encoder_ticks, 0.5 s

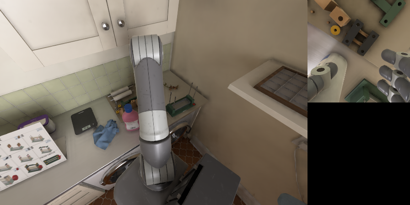R joints 40 37 -5 94 -13 57 11, 485 -406 164, -1 -2 -100, 32 -95 1, 71, tips 0 -49 175, 30 46 178, 0 46 178, -30 46 178. Torso joints 905. Base. Head -49 49. Camera -8 98 861, 43 -49 -76, -75 -66 0
2501,2466,1996,3120,1898,2697,2179,71,0,-49,175,30,46,178,0,46,178,-30,46,178,905,0,0,2048,1494,2609

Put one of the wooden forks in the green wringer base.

2476,2483,2112,3107,1822,2697,1880,72,0,-49,176,30,47,178,0,47,178,-30,47,178,905,0,0,2048,1496,2609
